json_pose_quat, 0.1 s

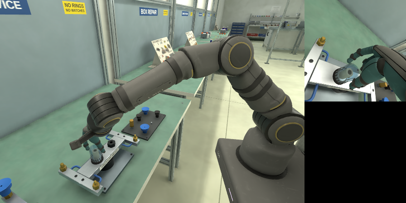R 604 80 929, 0 0 -100, 75 -66 0, 18, tips -4 17 105, 29 59 106, 6 38 58. Base. Camera 374 424 1301, 12 -87 -48, -99 -13 0
{"arm": {"position": [0.604, 0.080, 0.929], "rotation": [0.001, 0.911, 0.411, 0.000], "gripper": 0.018, "thumb": [-0.004, 0.017, 0.105], "index": [0.029, 0.059, 0.106], "middle": [0.006, 0.038, 0.058]}, "base": [0.000, 0.000, 0.000]}

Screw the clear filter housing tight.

{"arm": {"gripper": 0.000, "thumb": [0.003, 0.030, 0.104], "index": [0.024, 0.046, 0.103]}}
